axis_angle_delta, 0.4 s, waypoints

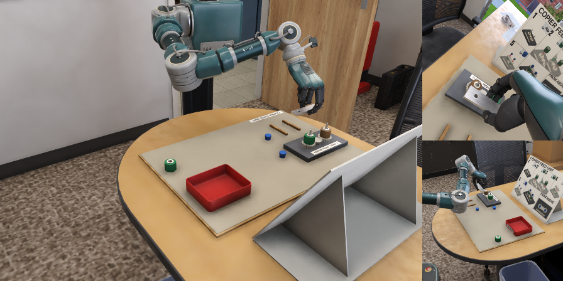R 541 159 119, 1 0 -100, 96 27 1, 21, tips 15 28 124, 23 64 125, 6 64 125, -10 40 61, -21 40 55. Base. Camera 1387 -448 566, -82 29 -49, 32 95 1

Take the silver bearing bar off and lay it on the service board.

position: -7.7 -1.9 -3.2; rotation: -0.10 0.99 0.02 0.2; gripper: 0.6; thumb: 0.2 1.9 -0.6; index: -0.1 -1.0 -0.3; middle: 0.0 -1.0 -0.4; ring: 0.0 0.1 -0.3; little: 0.0 0.1 -0.2
base: 0.0 0.0 0.0
